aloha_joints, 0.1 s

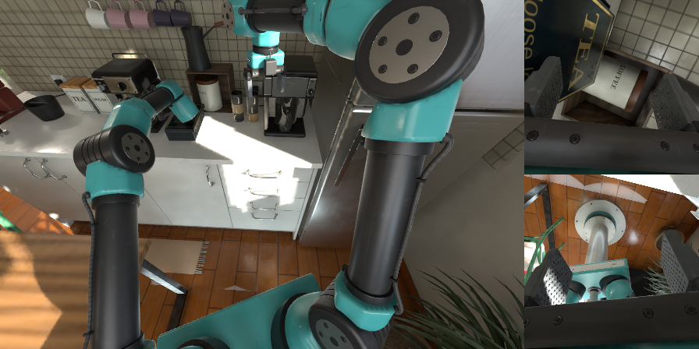R joints -18 23 80 -19 84 21, 606 -234 322, 0 0 -100, 0 -100 0, 94. L joints -15 62 45 100 -26 -22, 944 45 141, 92 8 -38, 38 3 92, 94. Camera 44 -26 589, 63 -22 -75, -33 -94 0
[-0.255, 1.087, 0.780, 1.741, -0.455, -0.393, 1.00, -0.311, 0.397, 1.402, -0.335, 1.461, 0.368, 1.00]

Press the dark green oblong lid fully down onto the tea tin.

[-0.254, 1.095, 0.773, 1.747, -0.466, -0.396, 1.00, -0.311, 0.397, 1.402, -0.335, 1.461, 0.368, 1.00]
